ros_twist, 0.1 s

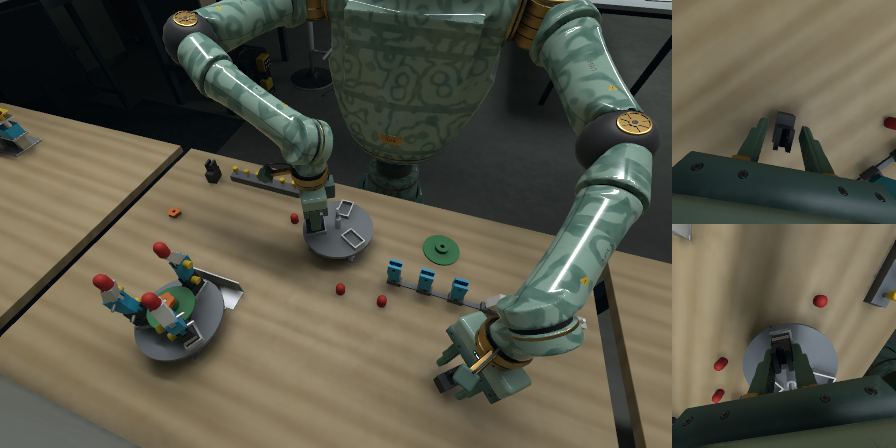R 440 -94 85, 0 0 -100, -86 -51 1, 23. L 645 243 43, 17 -19 -97, -75 -66 0, 44. Base. Camera 825 109 615, -58 -23 -79, -35 94 -2

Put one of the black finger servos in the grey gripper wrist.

right_twist: {linear: {x: -0.009, y: -0.001, z: -0.014}, angular: {x: 0.00, y: 0.00, z: 0.00}}
right_gripper: {position: 0.000}
left_twist: {linear: {x: -0.005, y: 0.000, z: -0.024}, angular: {x: 0.00, y: 0.00, z: 0.00}}
left_gripper: {position: 0.044}
cmd_vel: {linear: {x: 0.000, y: 0.000}, angular: {z: 0.00}}
